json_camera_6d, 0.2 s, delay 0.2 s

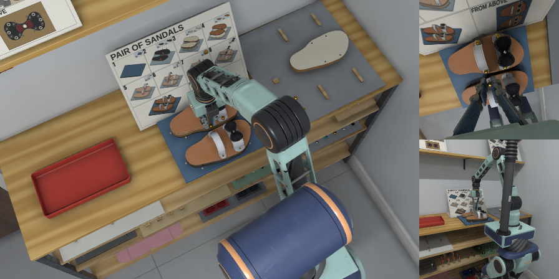R -1 -57 1463, 5 40 92, 90 -42 13, 12. Base. Camera 1428, -5 -39 -92
{"arm": {"position": [-0.001, -0.057, 1.463], "rotation": [-0.440, -0.815, 0.377, 0.896, -0.424, 0.130], "gripper": 0.012}, "base": [0.000, 0.000, 0.000]}

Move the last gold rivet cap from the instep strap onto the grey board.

{"arm": {"position": [0.039, -0.086, 1.451], "rotation": [-0.439, -0.814, 0.379, 0.897, -0.423, 0.131], "gripper": 0.007}, "base": [0.000, 0.000, 0.000]}
